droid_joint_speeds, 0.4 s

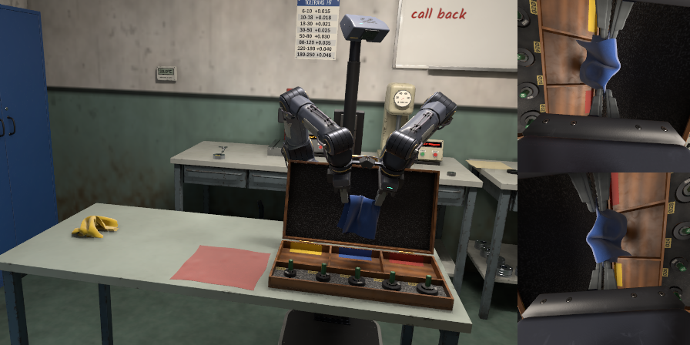R joints -17 54 9 62 -6 92 -58, 483 -1 230, -43 16 -89, 90 0 -43, 2. L joints 0 47 21 70 -16 93 -62, 482 105 230, -42 -16 -89, -90 0 43, 5. Torso joints 597. Base. Camera 1840 -32 636, -95 -18 -24, -19 98 3

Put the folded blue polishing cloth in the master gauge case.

[0.08, 0.15, 0.01, -0.01, 0.07, 0.07, -0.02, 0.95, 0.02, 0.17, -0.03, -0.02, 0.04, 0.07, 0.00, 0.94, 0.000, 0.000, 0.000, 0.000]
